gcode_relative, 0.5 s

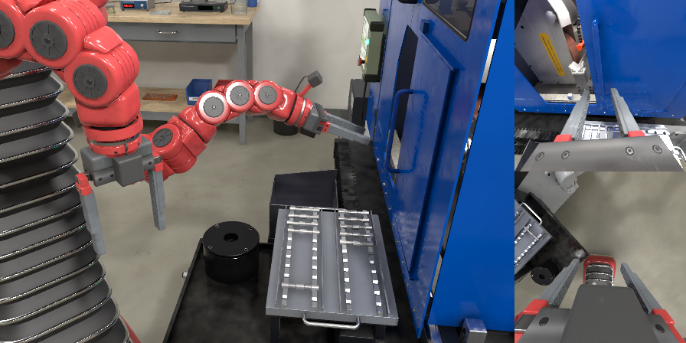R 593 37 462, 0 0 -100, 0 -100 0, 80. L 533 606 428, 56 74 -37, 79 -61 0, 40. Camera 1121 -153 856, -68 54 -49, 62 78 0

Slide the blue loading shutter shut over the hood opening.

T1 G91 G1 X0.0 Y-0.1 Z0.0
T2 G91 G1 X33.7 Y37.9 Z2.4 A-0.1 B-0.4 C4.3 S39.9
